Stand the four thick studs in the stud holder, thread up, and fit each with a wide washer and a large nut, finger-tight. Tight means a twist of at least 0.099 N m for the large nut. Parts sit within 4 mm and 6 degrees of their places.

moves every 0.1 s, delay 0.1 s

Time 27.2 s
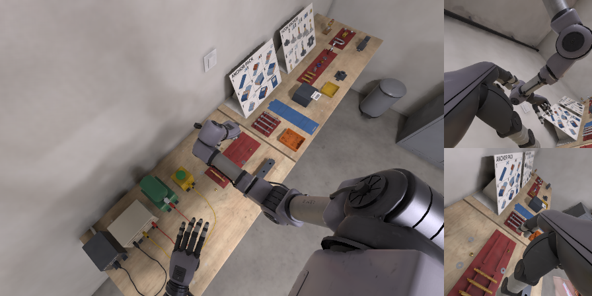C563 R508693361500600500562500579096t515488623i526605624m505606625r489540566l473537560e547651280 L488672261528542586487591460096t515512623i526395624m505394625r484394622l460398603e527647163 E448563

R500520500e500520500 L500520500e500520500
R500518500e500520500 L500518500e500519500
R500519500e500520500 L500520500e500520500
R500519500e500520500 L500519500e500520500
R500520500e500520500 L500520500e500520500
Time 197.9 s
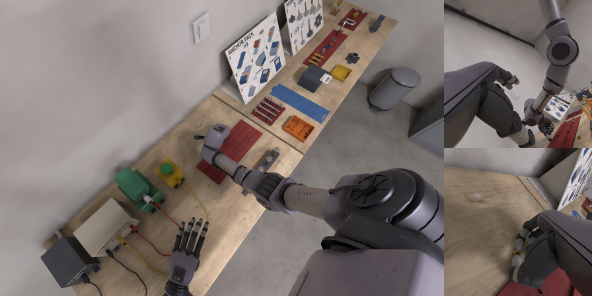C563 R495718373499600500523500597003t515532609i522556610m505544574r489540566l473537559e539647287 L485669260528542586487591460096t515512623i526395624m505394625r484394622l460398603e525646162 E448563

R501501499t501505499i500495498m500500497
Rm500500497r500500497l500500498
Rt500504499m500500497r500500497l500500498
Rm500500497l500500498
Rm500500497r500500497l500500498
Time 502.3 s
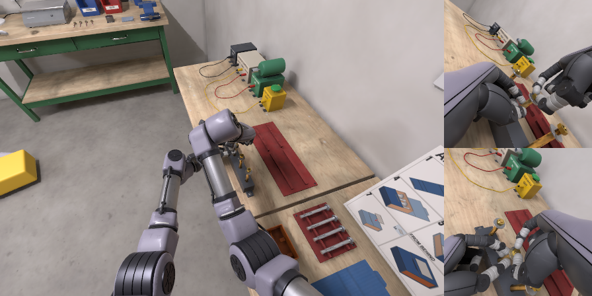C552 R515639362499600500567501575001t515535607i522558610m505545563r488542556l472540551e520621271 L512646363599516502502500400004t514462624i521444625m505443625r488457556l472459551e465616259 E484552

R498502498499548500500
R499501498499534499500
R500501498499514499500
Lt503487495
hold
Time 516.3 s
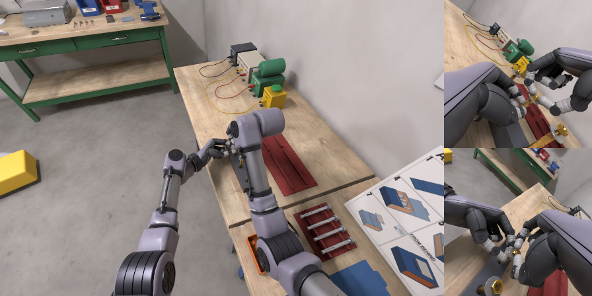C552 R515639364500600500454499589001t514534608i522557610m505545562r488543556l472540551e537629273 L512646363599516502502500400004t515462623i521443625m505443625r488458559l473462554e465616260 E484552

R504502498500513499500
R503502498500513500500
R504502497500513500500 Lt501496499i500505499m500501500r500500501
R504502497500510499500
hold
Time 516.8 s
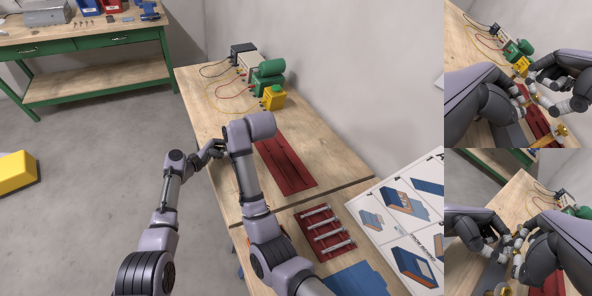C552 R515639364499600501476499597001t514535608i522557611m505545562r488543556l472540551e532630271 L512646363599516502502500400004t515462623i521443625m505443625r488458560l473462554e465616259 E484552

hold
Rt506518490i499480485 Lr500501501l500500501
Rt503508496i499490494
Rt500499500i500499500
Ri500501500
hold
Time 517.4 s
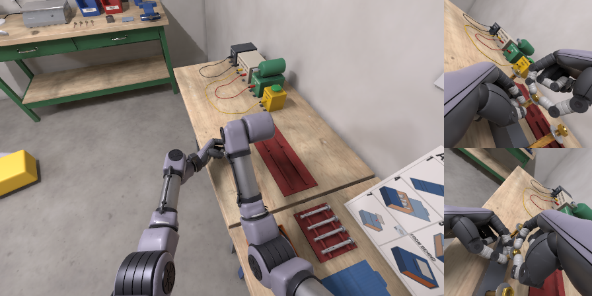C552 R515639363500600501478499598002t514535608i522558611m505545562r488543556l472540551e531630270 L512646363599516502502500400004t515462623i521443625m505443625r489459561l473462555e465616259 E484552

Rt500498500i500501499
R502502499t500497500i500501499
Rt500494500i500506499m500500502r500499501l500499501
Rt501492500i501510499m500499506r500499505l500499504
Ri501510499m500498507r500497507
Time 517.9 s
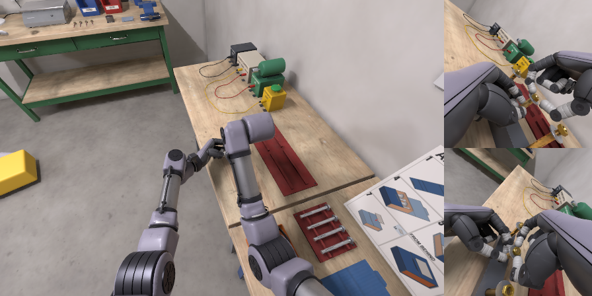C552 R516639363500600500478500598008t514530608i522562610m505545563r488542557l472539551e531630270 L512646363599516503503500400004t515462623i521443625m505443625r489459561l473461555e465616260 E484552

Rt501497500m500499508r500498507l500499505
Ri500500501m500500506r500499505l500499505
Ri500497500r500500503
Ri500497500m500500502
R501500500500499500500i500498500m500500501r500500501l500500501
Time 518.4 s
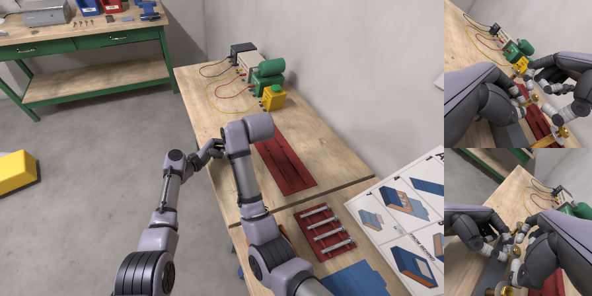C552 R516639363500600500478500598015t515526608i523568610m505543573r489540565l473538558e531630270 L512646363599516503503500400004t515462623i521443625m505443625r489459561l473461555e465616260 E484552

R501500500499485500500
R502499501499466500500
R503498502500456500500
R503498501500452500500
R502499501500452501500
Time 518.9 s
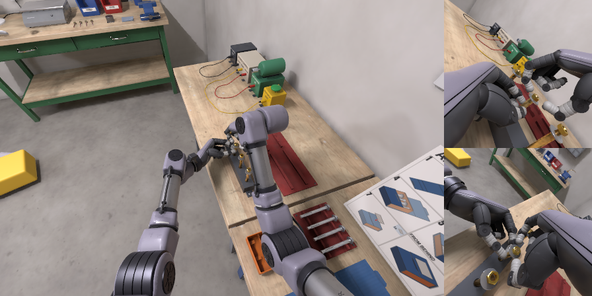C552 R516639364501600500433501574014t515526608i523567610m505543574r489540566l473538559e539628276 L512646363599516503503500400004t515462623i521443625m505443625r489459561l473461555e465616260 E484552

R502499502500452501500
R502499502500452501500
R501499502499452501500
R501499501499467501500
R501498500500487501500
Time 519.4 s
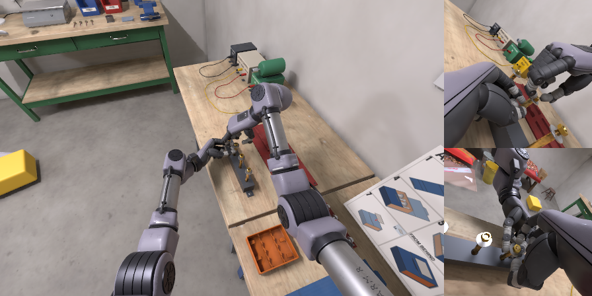C552 R516639365500600500400500495014t515526608i523567610m505543574r489540566l473538559e548611291 L512646363599516503503500400004t515462624i521443625m505443625r489459561l473461555e465616260 E484552

L504501498
R501501499
hold
hold
R501501500500499500500
R502502501500498500500
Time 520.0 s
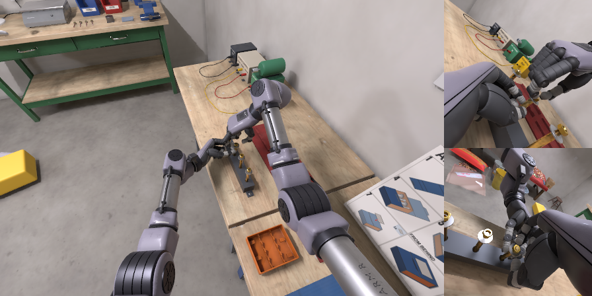C552 R516639365500600500401500490014t515526608i523567610m505543574r489540566l473538559e548607293 L512646363599516503503500400004t515462624i521443625m505443625r489459561l473461555e465616260 E484552

R503502502500497500500
R503501502500497500500
R504501501
R506502501500499499500
R508502501
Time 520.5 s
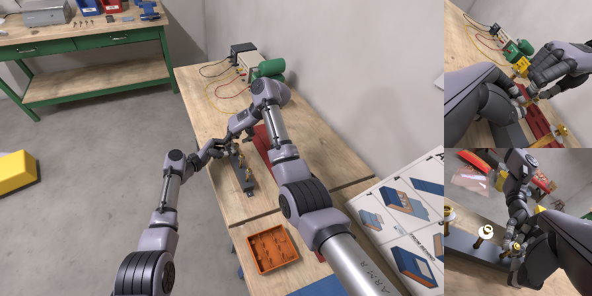C552 R517639366499600500401499485015t515526608i523568610m505543574r489540566l473538559e548604294 L512646363599516503503500400004t515462624i521443625m505443625r489459561l473461555e465616260 E484552

R509502501
R510503501i500496499
R512503501
R513503501i499492499
R514503501i499490498
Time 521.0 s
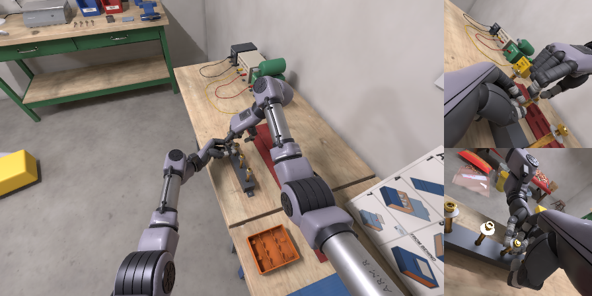C552 R519639366500600500401500485018t515526608i523574610m505543574r489540566l473538559e549604295 L512646363599516502503500400004t515461624i521443625m505443625r489459561l473461555e465615260 E484552

R515504501i499487498
R515504501i499484496
R515504501i498480496
R515505501i498478494
Ri498476493
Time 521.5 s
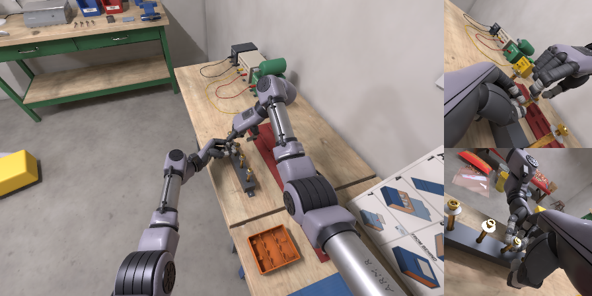C552 R521639367499600500401499485021t515526608i524579612m505543574r489540566l473538559e551603295 L512646363599516502502500400003t515461623i521442626m505443625r489459561l473461555e466615260 E484552

Ri498474492
Rt501500500i498472491
Ri498470490 Lt500498500
Ri497470489
Ri498470488
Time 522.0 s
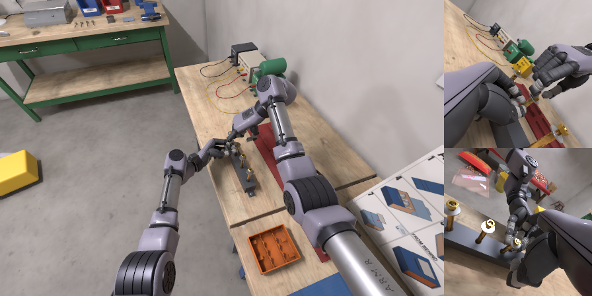C552 R520639367498600500401498484020t516525608i524577612m505543574r489540566l473538559e551603295 L512646363599516502502500400002t516460623i521442626m505443625r489459561l473461555e466615260 E484552

Ri498471487
hold
Ri498472486
Ri498472486
Ri498472486
Ri498472486
Lt500498500i500507498m500502500
Ri498472485
hold
Lt500499499
hold
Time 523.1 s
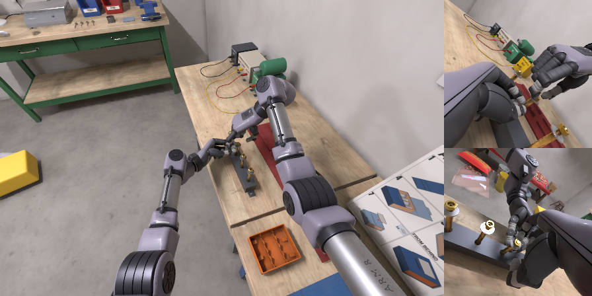C552 R520639367499600500401499485018t516526608i523574610m505543574r489540566l473538559e551603295 L512646363599516502503500400000t515458624i521444625m505444625r489459561l473461555e466615260 E484552

hold
hold
hold
Lt500497499i500504498m500502498
hold
hold
Lt500499500i500504499
hold
Lm500503499
hold
hold
hold
Lm500502499
hold
hold
hold
Lt501499499
hold
hold
Lt500499500
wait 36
R521504503
R521504504
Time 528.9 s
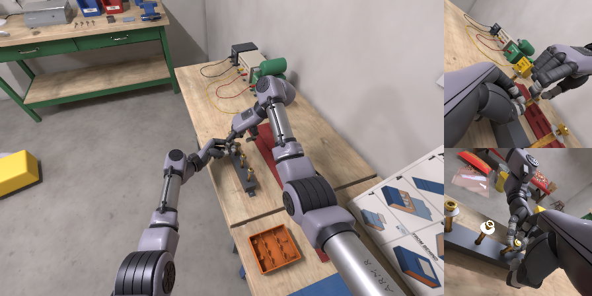C552 R520639367499600500401499485018t516526608i523574610m505543574r489540566l473538559e551603295 L512646363599516503503500400000t516456622i521444625m505444625r489459561l473461555e466615260 E484552

hold
R521504505
R521504506
R521503507
R521503507
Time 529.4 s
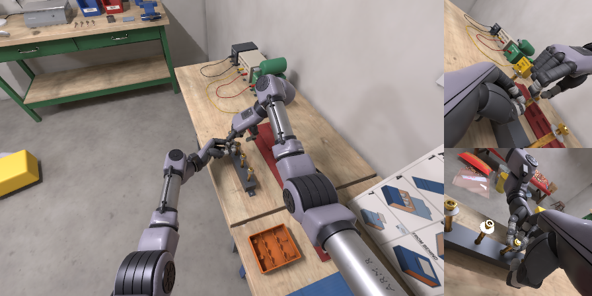C552 R520639367498600499401498484018t516526608i523574610m505543574r489540566l473538559e551601296 L512646363599516503503500400000t516456622i521443626m505443625r489459561l473461555e466615260 E484552

R521503508
hold
hold
hold
hold
hold
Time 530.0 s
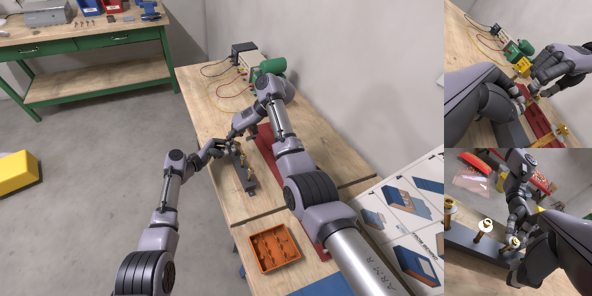C552 R520639368498600500401498484018t516526608i523575610m505543574r489540566l473538559e551600297 L512646363599516503503500400000t516456622i521443626m505443625r489459561l473461555e466615260 E484552

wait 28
R521503504500507498500
R521503503500513498500
R521503502501515498500
R521503503501514498500
R520503503500509498500
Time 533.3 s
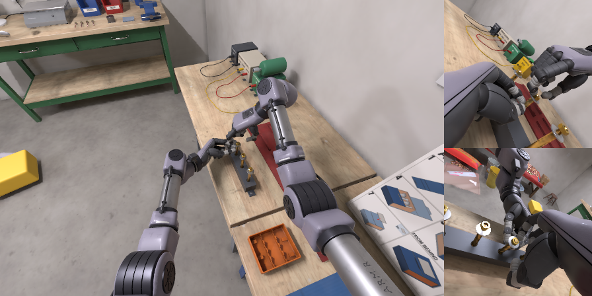C552 R520639367498600500400498498018t516526608i523574610m505543574r489540566l473538559e552607294 L512646363599516503503500400000t516456622i521443625m505443625r489459561l473461555e466615260 E484552

hold
hold
hold
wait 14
R514503502 Lt500501500i500502499m500501499r500500501l500500501
R509502501 L507500499t500510501i500495500m500494500r500500503l500501502
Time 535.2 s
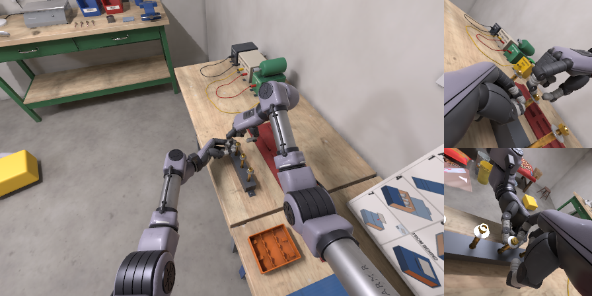C552 R520639367498600500400498505018t516526608i523574610m505543574r489540566l473538559e552610292 L512646363599516503503500400000t516456622i521443625m505443625r489459561l473461555e466615260 E484552

R505502500 L506500499t499519502i501488500m500487501r500501504l500501504
R502500499 L505500500t499521502i501485500m500485501r500501504
R501498498 L501500500i501487500
R501495498 L497499500t500507500i501494500l500500501
R502491499i499485489 L495499499
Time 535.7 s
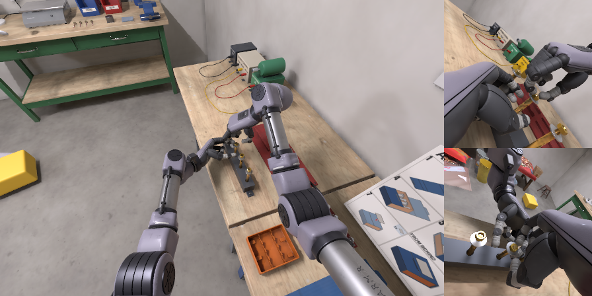C552 R516639366500600500400500506012t516526608i522561607m505543574r489540566l473538559e549611291 L511646363599516502502500400034t515477625i523428625m505429625r489460566l473462559e465616259 E484552

R504488500i499488492 L493498500
R499487498i501512509 L490498500
R495489496i501517512 L487498500
R495490496i501516509 L489498500
R498492497i501509504 L493498500
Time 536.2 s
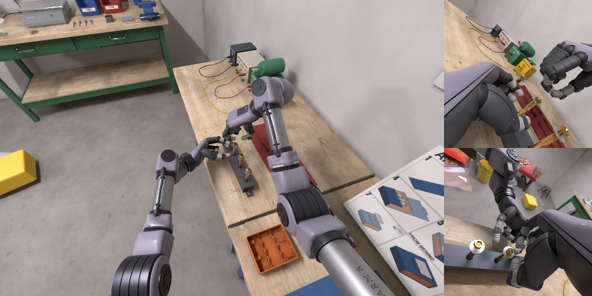C551 R514633367500600500400500505012t516526608i522561607m505543574r489540566l473538559e547610294 L505644365599516503503500400036t515478624i523427625m505428625r489460566l473462559e463618260 E484552

R499494498 L497499501
R498497498 L498500500
hold
hold
hold
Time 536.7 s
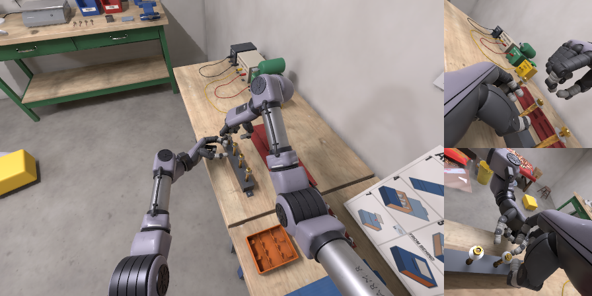C552 R514631364500600500400500506015t516526608i523567610m505543574r489540566l473538559e547610292 L504644363599516502502500400036t515478624i523427625m505428625r489460566l473462559e462618258 E484552

hold
hold
R499499500
hold
R499500500
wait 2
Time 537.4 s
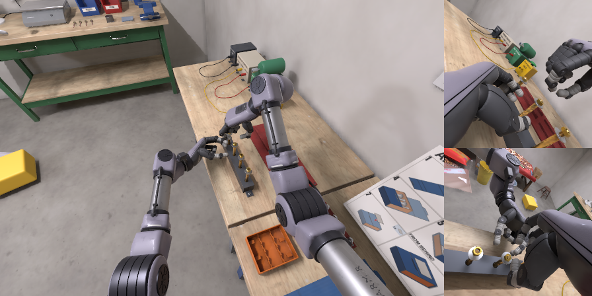C552 R514631364500600500400500506015t516526608i523567610m505543574r489540566l473538559e546609292 L504644363599516502502500400036t515478624i523427625m505428625r489460566l473462559e462618258 E484552

hold
B496500500
B484499500
B469498500
B462498500
B468498500
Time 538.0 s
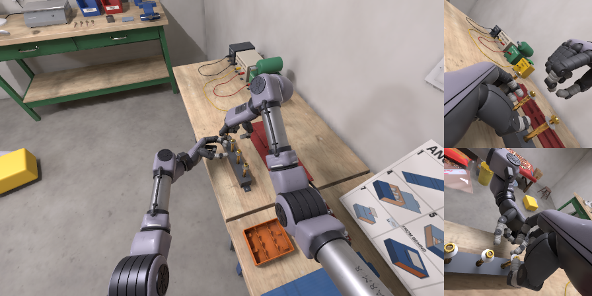C551 R514634363500600500400500505015t516526608i523567610m505543574r489540566l473538559e547612292 L505647361599516503503500400036t515478624i523427625m505428625r489460566l473462559e462621258 E484552

B483499500
hold
hold
hold
hold
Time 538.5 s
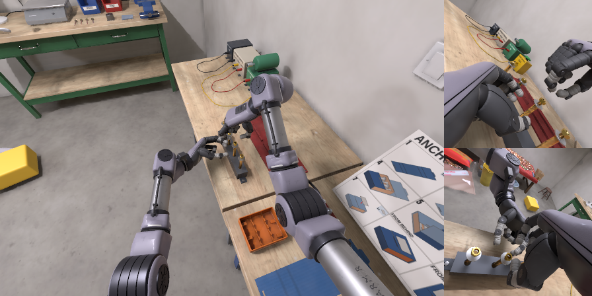C552 R511631365500600500400500506015t516526608i523567610m505543574r489540566l473538559e544610291 L502644363599516502502500400036t515479624i523427625m505428625r489460566l473462559e459618258 E484552

hold
hold
hold
hold
hold
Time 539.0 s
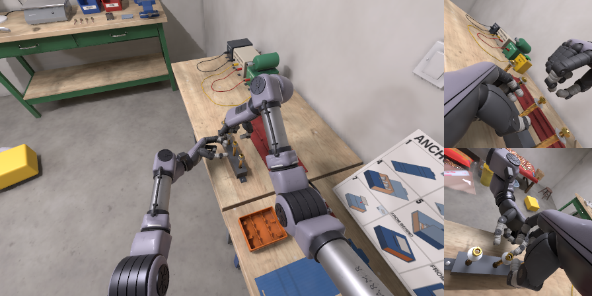C552 R511631364500600500400500506015t516526608i523567610m505543574r489540566l473538559e544610291 L502644363599516502502500400036t515479624i523427625m505428625r489460566l473462559e459618258 E484552

R500502500500499500500t500501500i500499500 L502500500t500499500i500501500m500501500
R499503500t500503499i500498499 L504500501t500495500i500504500m500504500
R500505501500499500500t500501500i500499500 L506501500i500505500m500505500
R500507501500498500500 L508502500t500499500i500501500m500501500
R499508501 L509502500t501493499i500503499m500503499r500500499l500500499
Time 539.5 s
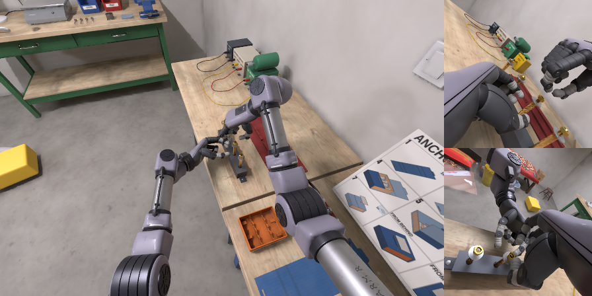C552 R511633364500600500400500504012t516527608i523566609m505543574r489540566l473538559e544610291 L504645363599516502502500400028t515474624i522431625m505432625r489460566l473462559e460618258 E484552

R499508501500499500500 L510501501t501500500i500501500m500501500r500500501l500500501
R499509500500498500500 L510502501t501493499i500504500m500504499r500500499l500500499
R500508500 L509501501t501489497i499507499m500506498r500500497l500500497
R500506500500499500500 L506501501t499501500i500499500m500500501r500499500l500499500
R500505500500498500500 L504501500t499506501i500498500m500497501r500500501l500500501
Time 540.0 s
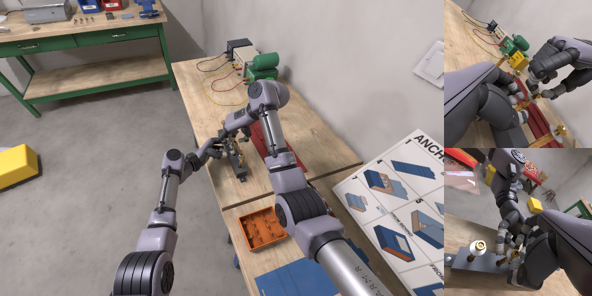C552 R511637365500600500400500502013t516527608i523566609m505543574r489540566l473538559e544610291 L509645363599516502502500400014t516466622i522436625m505437624r489460564l473462558e462616260 E484552

R500503500 L503501500
R500501500500499500500 Lt500504501r500500501
R500501500500499500500
hold
hold
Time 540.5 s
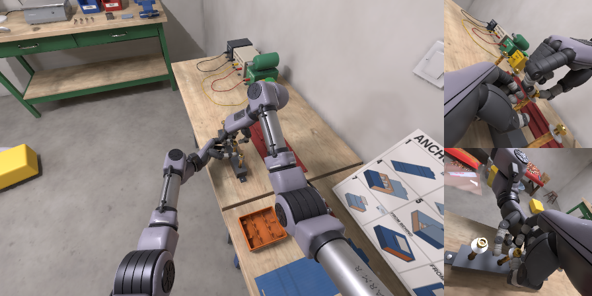C552 R511639365500600500400500499013t516527608i523566609m505543574r489540566l473538559e544610291 L510646363599516502502500400026t515474624i522433625m505432625r489460566l473462559e462615260 E484552

hold
L500500501t500496500i500502500m500503500
Lt500495500i500504500m500505500
Lt500495500
Lt500495500i500504500m500505500
Lt500496500i500504500m500505500
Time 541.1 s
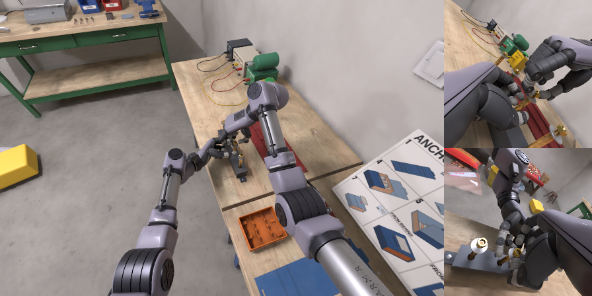C552 R511638365500600500400500499013t516527608i523566609m505543574r489540566l473538559e544610291 L510646363599516502502500400018t515470624i522436625m505437625r489460566l473462559e462614261 E484552

Lt500496500m500505500
Lt500496500i500504500m500505500
Lt500496500i500504500m500505500
Lt500499500i500504500m500500499
Lt500501499i500504500m500500499
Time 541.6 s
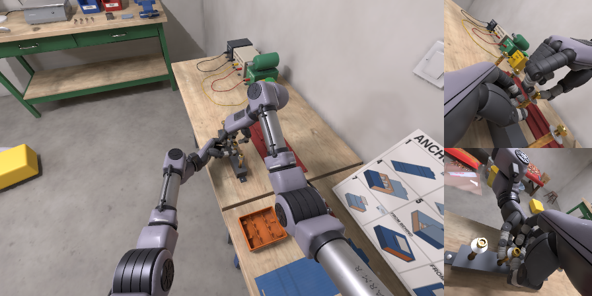C552 R511638365500600500400500499013t516527608i523566609m505543574r489540566l473538559e544610291 L510646363599516502502500400008t515465625i521441625m505442626r489460566l473462559e462614261 E484552

Lt500497499i500500499m500503499
Lt501490497i500502499m500506498r500500499l500500499
Lt502483495i500505498m500509497r500500497l500500497
Lt502480493i499509497m500510495
Lm500511495r500500497
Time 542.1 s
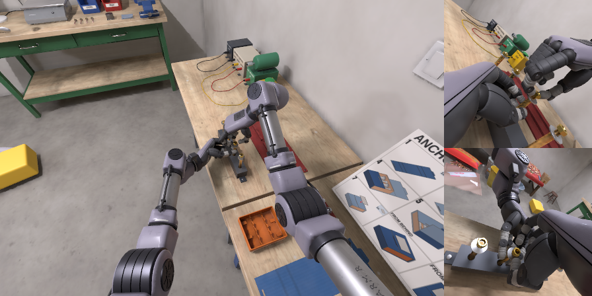C552 R511638365500600500400500499013t516527608i523566609m505543574r489540566l473538559e544610291 L510646363599516502502500400006t515463624i521442625m505443626r489460565l473462558e462614261 E484552

Lr500500497l500500498
Lt502483494l500500498
Lr500500497l500500498
Ri500498500 Lr500499497l500499498
Rt500504500i500495500
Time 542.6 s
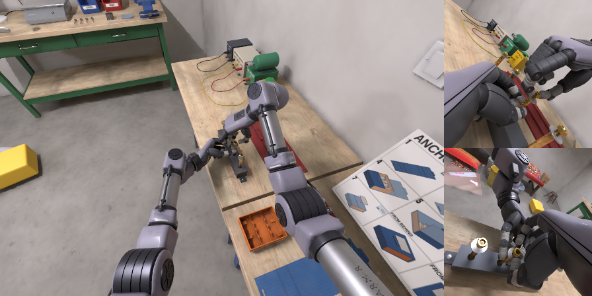C552 R511638365500600500400500499013t516527608i523566609m505543574r489540566l473538559e544610291 L510646363599516502502500400005t515463624i521443625m505443625r489460561l473462555e462614261 E484552

Lr500499497l500499498
Ri500495500
Rt500503500i500495500
Ri500495500 Lr500499499l500499499
Rt500502500i500495500
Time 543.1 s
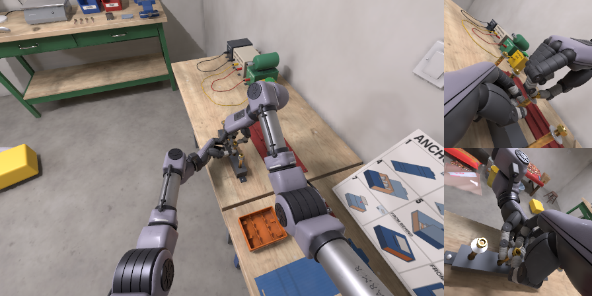C552 R511638365500600500400500499005t516531608i522559610m505543574r489540566l473538559e544610291 L510646363599516502502500400005t515463624i521443625m505443625r488459557l473461552e462614261 E484552

Rt500503500i500497500
Rt500501499i500498498
Rt501505497i500495496m500500497r500500497l500500498
R500500500500503500500t501507496i500493495
R501500500500521500500m500500497r500500497l500500497
R502500500500540500500t501508497i500492496m500500497r500500497
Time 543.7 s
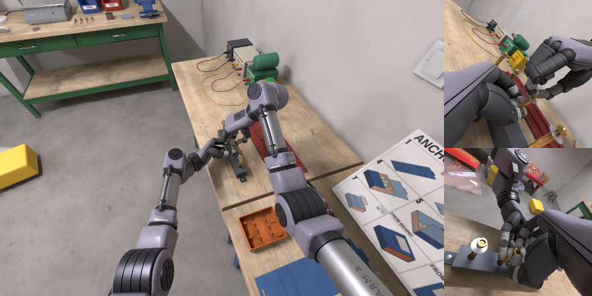C552 R511639365500600500400500501002t516533608i522556609m505543572r489540564l473538558e544610291 L510646363599516502502500400005t515463624i521443625m505443625r488458556l472460552e462614261 E484552

R502500498500548500500i499492497m500500497l500500498
R501500498500550500500m500500497r500500497l500500498
R500500499500549500500m500500497r500500497l500500498
R501500498500548499500
R501500498500550499500m500500497r500501497l500501498
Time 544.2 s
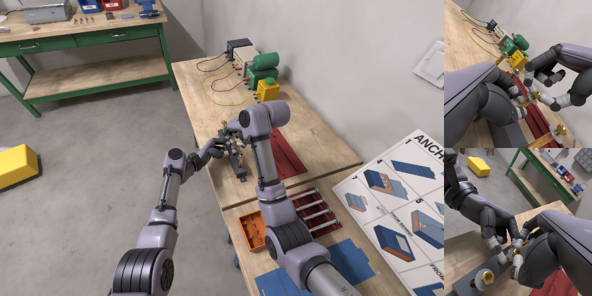C552 R512638364499600499435500576001t514533608i522555609m505544567r489540560l473538554e537627277 L510646363599516502502500400005t515463624i521443625m505443626r488458556l472460552e462614261 E484552

R500501498500549499500
R500501498500550499500
R500500498500549498500m500501498r500501499l500501498
R499500497500549498500
R498501498499549499500 Lt503482493m500512494r500499500l500499499
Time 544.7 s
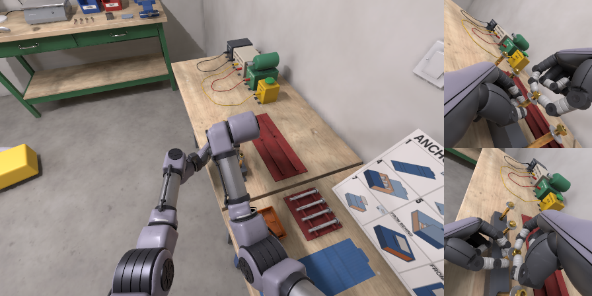C552 R512638363499600500523500597001t514533608i522555609m505544564r488541557l473539552e521627269 L510646363599516502502500400005t515463624i521444625m505443626r488458556l472460552e462614261 E484552

R498501498499549499500
R498500498499549499500
R498501498499548499500
R499501498499545499500
R500500498499529499500
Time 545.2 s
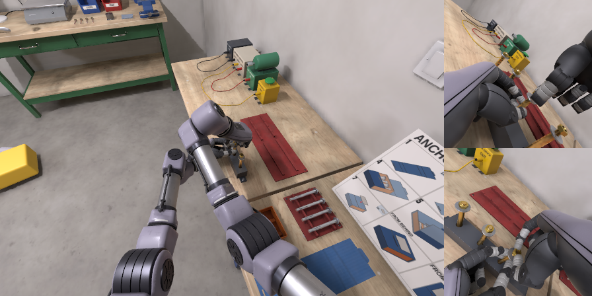C552 R512639363499600501592501540001t514534608i522555610m505545563r488542556l472540551e515611278 L510646364599516502502500400005t515463624i521444625m505443625r488457556l472459551e462614261 E484552

R500500498499511499500
hold
hold
Rt503506498i500494496r500501500l500501500
Rt501502499i500497499
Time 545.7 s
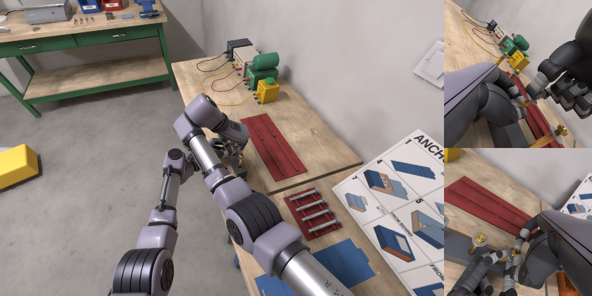C552 R512638362500600500599500514001t514534608i522555610m505545563r488542556l472540551e515601283 L510646364599516502502500400005t515463624i521444625m505444625r488457556l472459551e462614261 E484552

Rt500499500i500500501r500499500l500499500
Ri500501500r500499500l500499500
Rt500499500
Rt500499500i500501499
Rt500497500i500502500
Rt500494500i501508500m500499503r500499502l500499502
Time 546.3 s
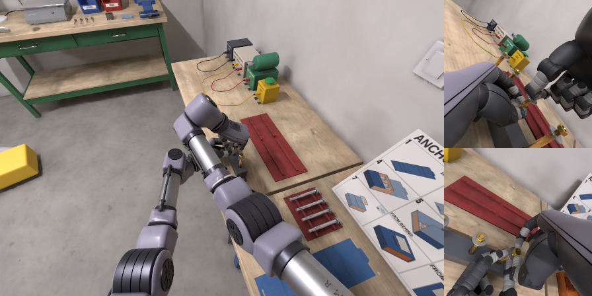C552 R512639362500600500599500515004t515532608i522558610m505545563r488542556l472539551e515601283 L510646363599516502502500400005t515463624i521444625m505444625r488457556l472459551e462614261 E484552

R500500500t500494500i501510499m500500506r500499505l500499504
Rt501497500i501508499m500498507r500499507l500499506
Ri500502500m500500506r500499506l500499505
Rm500500505r500500505l500499504
R500500500500498500500r500500503l500500503
